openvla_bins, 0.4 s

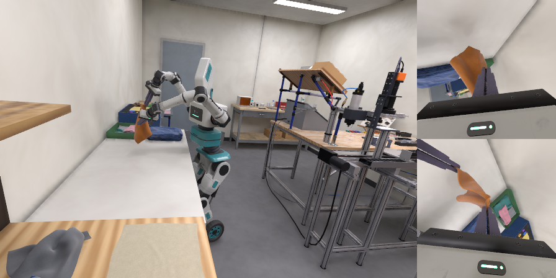R -485 -276 1634, -51 71 48, -65 -68 32, 4. L -507 -116 1543, -66 32 68, -74 -14 -66, 3. Base. Camera 1455, 9 -95 -29

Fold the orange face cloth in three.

133 140 131 124 91 107 0 143 125 107 90 135 119 1 128 128 128
